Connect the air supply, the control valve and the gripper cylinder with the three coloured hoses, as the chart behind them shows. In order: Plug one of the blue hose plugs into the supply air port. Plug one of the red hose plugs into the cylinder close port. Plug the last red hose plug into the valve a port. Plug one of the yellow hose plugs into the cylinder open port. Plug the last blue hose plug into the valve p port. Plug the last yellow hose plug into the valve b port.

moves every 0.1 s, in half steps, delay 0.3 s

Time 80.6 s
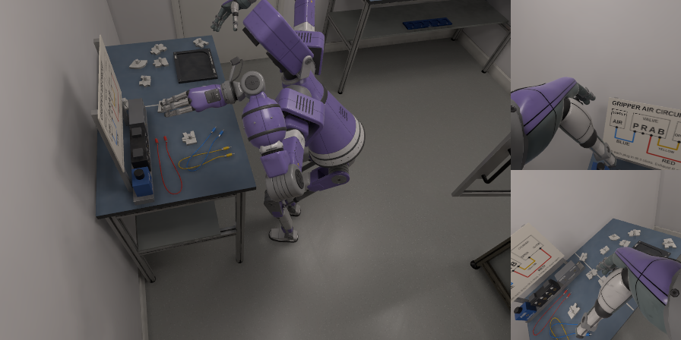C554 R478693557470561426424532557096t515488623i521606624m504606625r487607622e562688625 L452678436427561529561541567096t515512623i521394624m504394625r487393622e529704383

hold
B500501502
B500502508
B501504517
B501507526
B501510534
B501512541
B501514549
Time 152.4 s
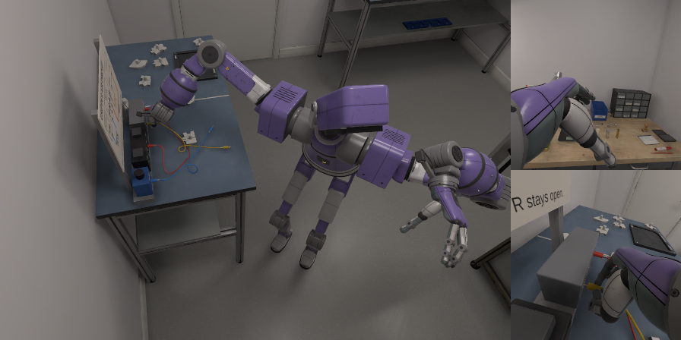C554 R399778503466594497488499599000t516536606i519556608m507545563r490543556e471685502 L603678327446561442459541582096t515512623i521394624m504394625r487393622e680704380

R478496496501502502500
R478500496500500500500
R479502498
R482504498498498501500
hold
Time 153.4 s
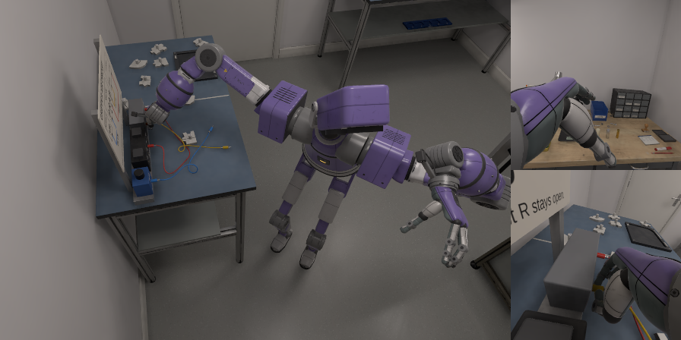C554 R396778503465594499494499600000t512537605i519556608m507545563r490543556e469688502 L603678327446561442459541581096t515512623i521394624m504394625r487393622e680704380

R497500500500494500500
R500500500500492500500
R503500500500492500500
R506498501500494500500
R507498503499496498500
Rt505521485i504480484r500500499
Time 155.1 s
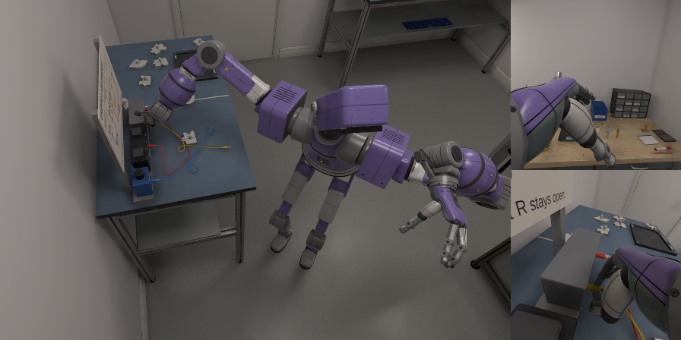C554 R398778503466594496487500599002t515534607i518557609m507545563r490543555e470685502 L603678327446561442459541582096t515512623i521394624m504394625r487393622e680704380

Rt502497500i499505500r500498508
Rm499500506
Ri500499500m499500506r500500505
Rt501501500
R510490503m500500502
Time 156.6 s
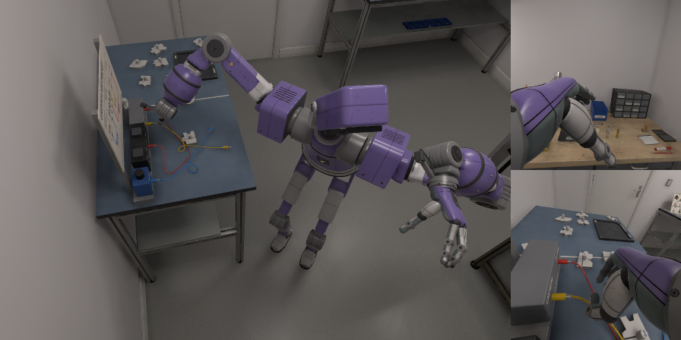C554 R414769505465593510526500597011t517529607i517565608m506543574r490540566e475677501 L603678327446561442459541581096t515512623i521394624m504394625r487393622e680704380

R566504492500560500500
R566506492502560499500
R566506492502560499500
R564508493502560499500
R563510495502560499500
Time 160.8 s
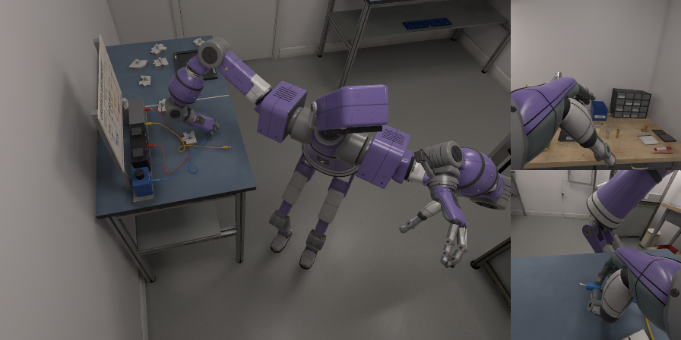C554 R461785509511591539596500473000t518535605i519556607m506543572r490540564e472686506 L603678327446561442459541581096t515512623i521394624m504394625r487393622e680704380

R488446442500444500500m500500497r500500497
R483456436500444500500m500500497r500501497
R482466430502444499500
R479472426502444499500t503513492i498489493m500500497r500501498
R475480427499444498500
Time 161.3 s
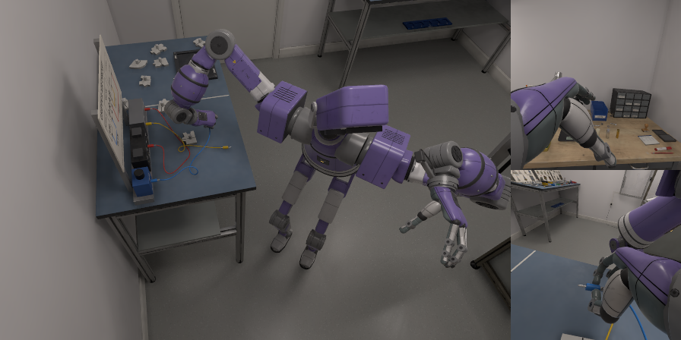C554 R459768498491592539598500521000t517535606i523555607m506544568r490540560e478673500 L603678327446561442459541581096t515512623i521394624m504394625r487393622e680704380

R472486429499444498500t504513492m500501498r500501498
R464492432500444500500
R456500435498444501500
R451508442497444500500t503511494i500490494m500501499r500501499
R444516449500442500500t503512493i500489493
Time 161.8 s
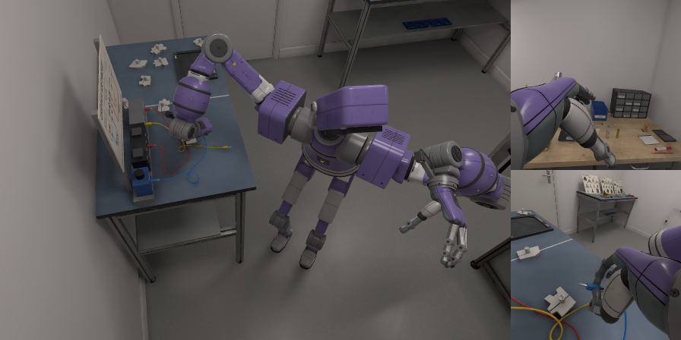C554 R451762478473591530573499568000t517536606i521556607m506544564r490542557e475672492 L603678327446561442459541581096t515512623i521394624m504394625r487393622e680704380

R439524463500444500500t503513493i500488493
R434532473498444501500
R434538481498444501500i501489493
R437544481498444501500
R445542478498448501500
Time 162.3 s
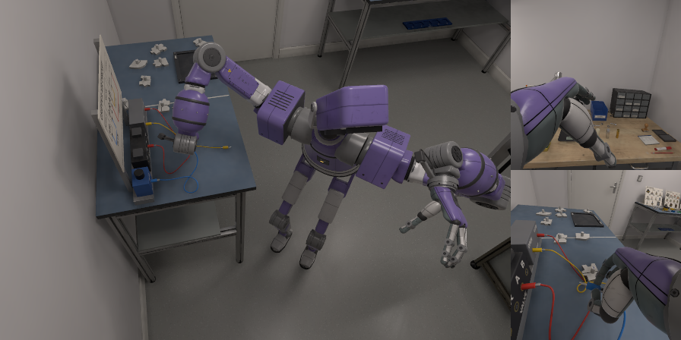C554 R436766464462592512528499596000t518535606i519556608m506545563r490543555e470675484 L603678327446561442459541582096t515512623i521394624m504394625r487393622e680704380

R454534477498456501500
R464526481500470500500
R473520487500484500500
R484512494
R494504499498498501500
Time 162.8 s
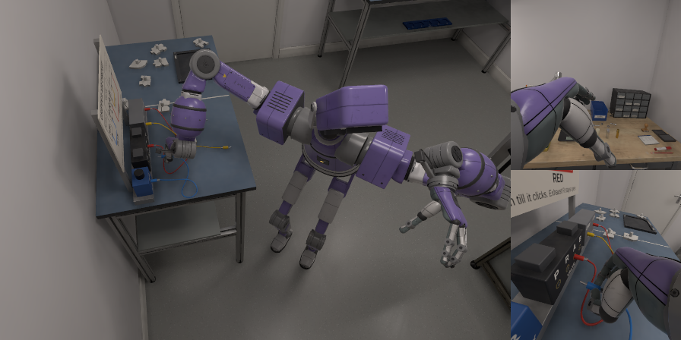C554 R421776457461592494483499599000t519536606i519556608m506545563r490543555e465681483 L603678327446561442459541582096t515512623i521394624m504394625r487393622e680704380

hold
hold
R489498498503494493500
R479496495503490488500
R481498494502492489500
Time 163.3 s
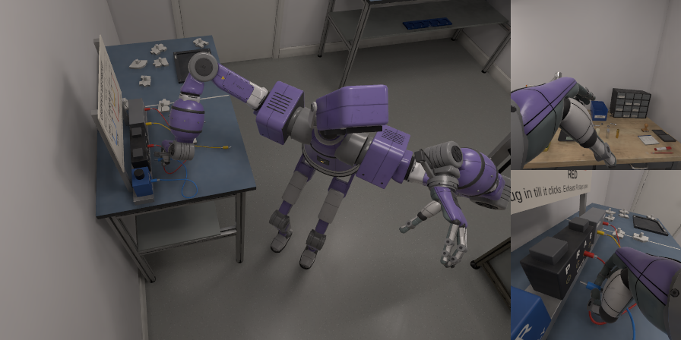C554 R418778456461592491478500597000t519536606i519556608m506545563r490543555e464684483 L603678327446561442459541582096t515512623i521394624m504394625r487393622e680704380

R488498497
R489500498500500500500
R490500497
R492500499
R493500500
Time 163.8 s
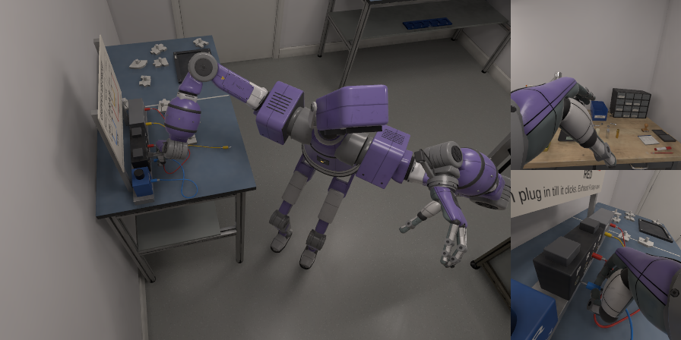C554 R414778455468594491473500596000t519536606i519556608m506545563r490543555e464684483 L603678327446561442459541582096t515512623i521394624m504394625r487393622e680704380

R494500499
hold
R499500498
hold
Rt502516491i503486491r500500501
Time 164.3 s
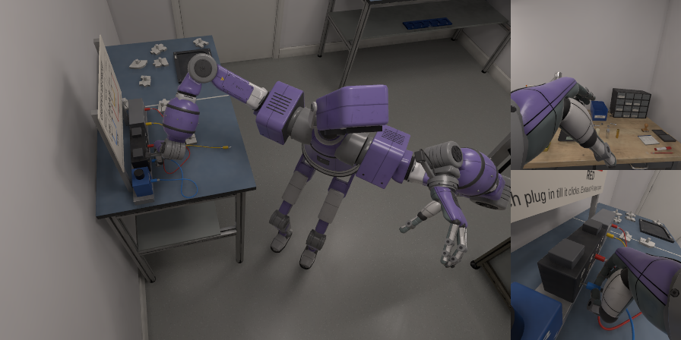C554 R413778455468594491473500596000t519535606i519556608m506545563r490543555e463685482 L603678327446561442459541582096t515512623i521394624m504394625r487393622e680704380

R498500497500504500500t503522485i505480485
R497502492500510500500t503523485
R491502491500518500500t503524484i505478484
R486500490500522500500
R480498492500522500500
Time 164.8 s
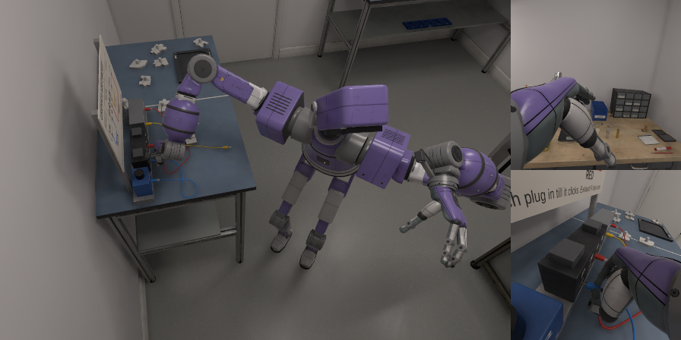C554 R413778454467594492476500597000t519536606i519556608m506545563r490543556e463685481 L603678327446561442459541581096t515512623i521394624m504394625r487393622e680704380

R480500492500520500500
R477498492500512503500
R475498493498506501500
R474496494498504501500
R475498496
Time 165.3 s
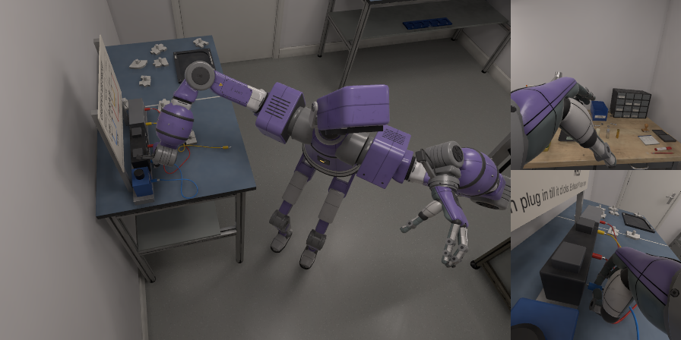C554 R411778453467594499494500600000t515537606i518557608m506545563r490543556e460688476 L604678327446561442459541581096t515512623i521394624m504394625r487393622e680704380

R476500497
R482504498500498500500t507522484i505477482r500500499
R483504497
R483504497500498500500
R484504494
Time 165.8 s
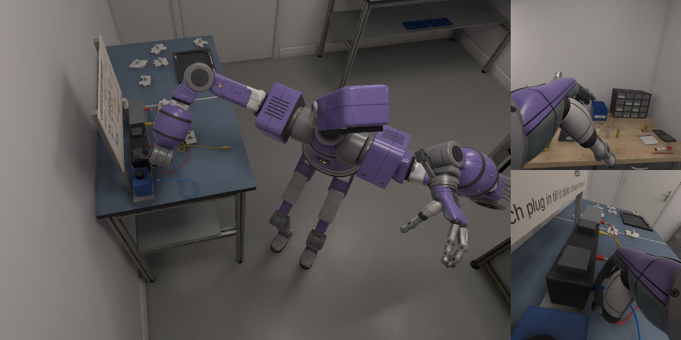C554 R409778453466594499496500600000t513537606i519557608m506545563r490543556e460689475 L603678327446561442459541581096t515512623i521394624m504394625r487393622e680704380

R484502494
R485500496500500500500
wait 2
R490500497500496500500
R496500498500494500500
R500502500500492500500
R503502500500492500500
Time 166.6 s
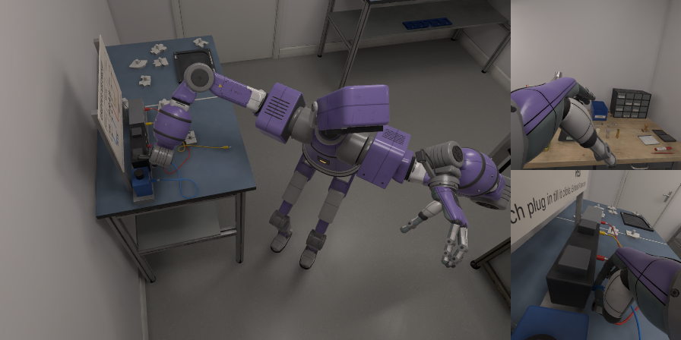C554 R409778453466594499496500600000t513538605i519557608m506545563r490543555e460689476 L603678327446561442459541581096t515512623i521394624m504394625r487393622e680704380

R506500501
R507500503500496497500
hold
R506500501
hold
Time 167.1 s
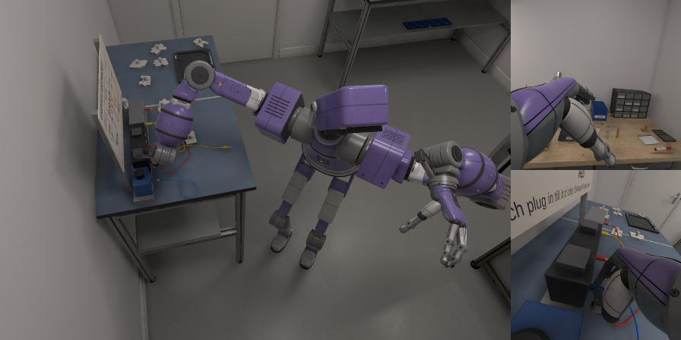C554 R409778453466594496490500600000t515537606i519556608m506545563r490543555e461688477 L603678327446561442459541581096t515512623i521394624m504394625r487393622e680704380

hold
Rt502513492i502487492
Rt499500500i500499500
R507500503t500499500i500501500
Rt500498500i499502500
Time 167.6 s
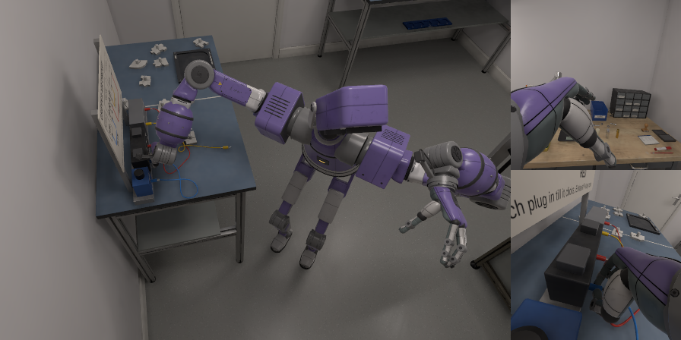C554 R409778453467594496489500599000t515537606i519556608m506545563r490543555e461688478 L603678327446561442459541582096t515512623i521394624m504394625r487393622e680704380

Rt500498499
R503502500t500498499i500502499
Rt501492500i499508499m500499504r500498504
Rt502494501i499509499m500498507r500497506
Rt502497501i499505500m500498507r500497507
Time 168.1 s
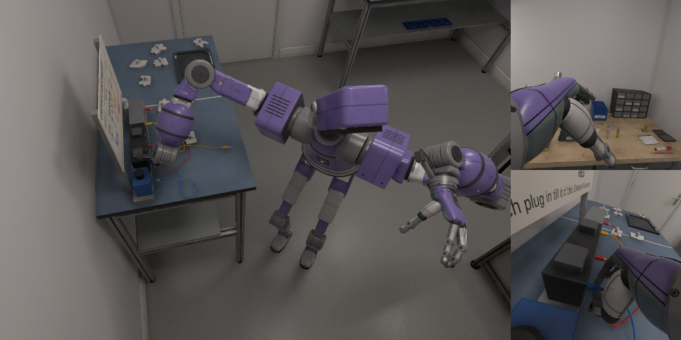C554 R410778454467594496489500599003t515534606i519559609m506545563r490543555e461687478 L603678327446561442459541582096t515512623i521394624m504394625r487393622e680704380

Rt501500500m500499507r500499506
Rm500500505r500500505
Ri500499500
R510490503
R526474506
